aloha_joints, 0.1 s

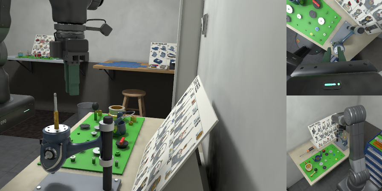R joints 20 33 86 0 61 -62, 496 -226 235, 1 0 -100, 67 -74 1, 21. Torso joints 471. Base. Camera 747 -768 373, -13 96 -25, 99 15 5
[0.344, 0.572, 1.493, 0.000, 1.069, -1.078, 0.19, 0.471, 0.000, 0.000, 0.000]

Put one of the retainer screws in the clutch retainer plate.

[0.251, 0.617, 1.522, 0.004, 1.003, -0.848, 0.19, 0.471, 0.000, 0.000, 0.000]
